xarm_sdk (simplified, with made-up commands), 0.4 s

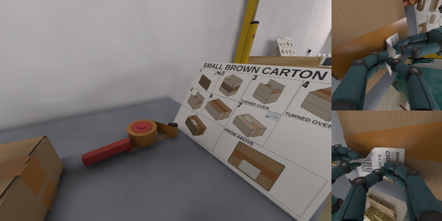R 254 332 910, -22 48 -85, 33 -78 -52, 0, tips 0 -5 145, 12 3 146, -12 2 145. L 239 408 929, 23 -70 -68, -9 -71 70, 0, tips 0 5 144, 12 -4 145, -12 -8 146. Base. Head 0 26. Camera 200 0 1072, 90 0 -44, 0 -100 0
right.set_servo_cartesian([254.0, 331.6, 910.3, -148.3, 1.0, 23.5])
right.set_gripper_position(0)
right.move_thumb(0.0, -5.4, 144.8)
right.move_index(11.5, 2.8, 145.5)
right.move_middle(-11.5, 2.4, 145.4)
left.set_servo_cartesian([238.9, 407.9, 929.4, 134.3, -13.2, 5.8])
left.set_gripper_position(0)
left.move_thumb(0.0, 5.0, 144.1)
left.move_index(11.5, -4.0, 144.8)
left.move_middle(-11.5, -7.8, 146.3)
base.move(0.0, 0.0, 0.0)
head.move(-0.1, 25.9)

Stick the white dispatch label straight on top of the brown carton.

right.set_servo_cartesian([253.8, 331.5, 909.1, -148.4, 1.0, 23.6])
right.move_thumb(0.0, -3.8, 144.4)
right.move_index(11.5, 3.4, 145.9)
right.move_middle(-11.5, 3.0, 145.6)
left.set_servo_cartesian([238.9, 408.1, 929.4, 134.2, -13.1, 5.8])
left.set_gripper_position(176)
left.move_thumb(0.0, 20.2, 145.4)
left.move_index(11.5, -24.0, 146.8)
left.move_middle(-11.5, -23.0, 146.4)
base.move(-0.1, 0.1, 0.0)
